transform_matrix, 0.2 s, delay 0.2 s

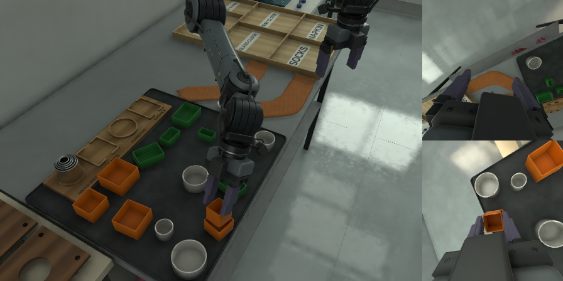R 595 -480 106, 31 -39 -87, -91 -39 -15, 43. L 390 -38 231, 0 0 -100, 0 -100 0, 94. Base. Camera 992 -665 744, -65 28 -71, 39 92 0
right matrix: 0.284 -0.909 0.306 0.595 -0.834 -0.392 -0.389 -0.480 0.473 -0.145 -0.869 0.106; gripper: 0.043
left matrix: 1.000 0.000 0.000 0.390 0.000 -1.000 0.000 -0.038 0.000 0.000 -1.000 0.231; gripper: 0.094
base: 0.000 0.000 0.000

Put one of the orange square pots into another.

right matrix: 0.286 -0.909 0.303 0.592 -0.835 -0.392 -0.387 -0.478 0.471 -0.142 -0.871 0.096; gripper: 0.035
